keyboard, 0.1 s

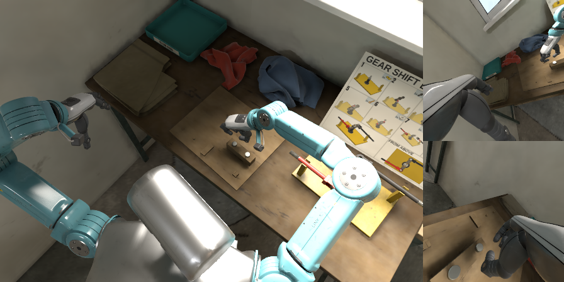R 33 941 491, 0 100 0, -87 0 48, 13, tips 17 27 106, 18 66 107, 6 44 74. L -334 671 395, 0 100 0, -24 0 -97, 96, tips 15 12 123, 21 -106 124, 4 -106 125. Base. Camera 1830, -5 89 45, 100 5 0

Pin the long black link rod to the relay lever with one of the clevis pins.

R> z4
